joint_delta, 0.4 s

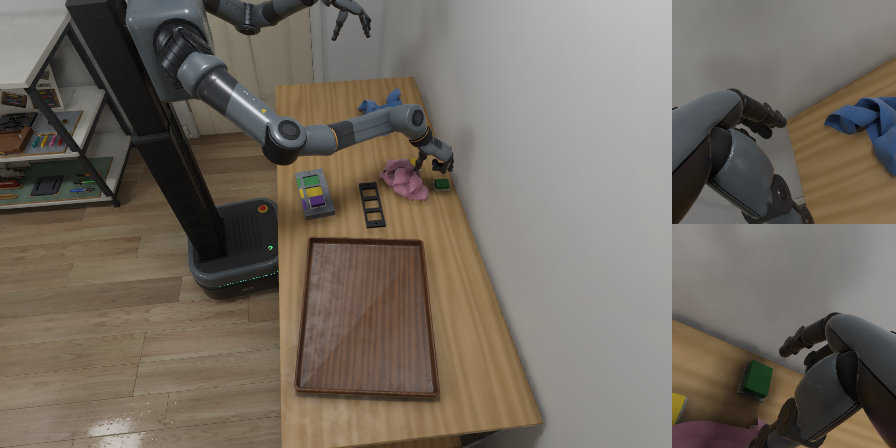R joints 41 53 -50 73 35 -55 60, 705 -385 86, 0 0 -100, 92 -40 0, 58, tips 17 -4 124, 28 99 125, 6 44 75, -13 40 66. L joints 32 32 -26 116 22 -97 43, 588 146 251, 0 0 -100, -100 0 0, 96, tips 17 13 122, 29 -106 123, 6 -107 125, -18 -107 121. Torso joints 707. Base. Camera 209 -1118 953, 14 57 -81, 97 -25 -1

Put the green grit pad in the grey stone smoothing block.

R514485497469503506492512t500491498i501507499m500500500r500500499 B500500500
